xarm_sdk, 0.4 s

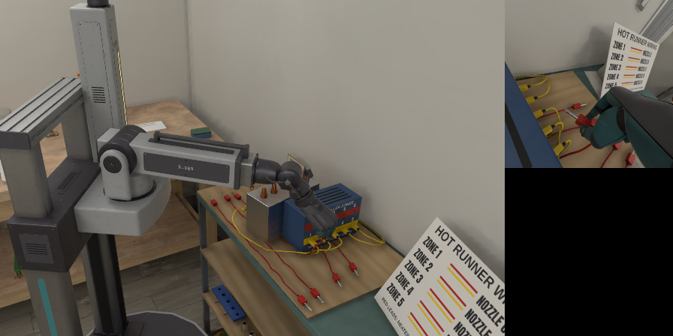R 655 -38 977, 3 22 -97, 89 -46 -7, 0, tips 16 41 122, 15 65 123, 7 33 70, -8 29 63, -17 31 56. Base. Camera 555 -1292 1884, -8 87 -48, 99 10 1
arm.set_servo_cartesian([655.1, -37.6, 977.4, -175.7, -12.4, 61.8])
arm.set_gripper_position(0)
arm.move_thumb(16.0, 41.0, 121.7)
arm.move_index(15.4, 64.8, 122.5)
arm.move_middle(7.0, 32.5, 69.6)
arm.move_ring(-7.8, 28.8, 63.2)
arm.move_little(-16.9, 31.3, 55.9)
base.move(0.0, 0.0, 0.0)

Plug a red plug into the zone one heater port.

arm.set_servo_cartesian([654.7, -33.7, 977.7, -176.4, -13.2, 78.4])
arm.set_gripper_position(3)
arm.move_thumb(22.3, 79.9, 95.2)
arm.move_index(24.3, 21.4, 101.1)
arm.move_middle(7.0, 32.5, 69.5)
arm.move_ring(-8.6, 29.2, 63.0)
arm.move_little(-16.2, 31.4, 56.0)
base.move(0.0, 0.1, 0.0)
